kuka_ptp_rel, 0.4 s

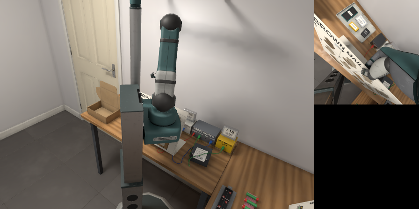R joints -76 18 133 32 28, 109 308 315, -41 -49 -77, 53 56 -64, 0, tips 15 41 123, 17 53 124, 4 53 123. Torso joints 868. Base. Camera -130 -758 1005, 17 82 -54, 98 -17 6

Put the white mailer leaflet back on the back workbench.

PTP_REL {A1 -0.03, A2 1.56, A3 -0.11, A4 -1.41, A5 0.03}
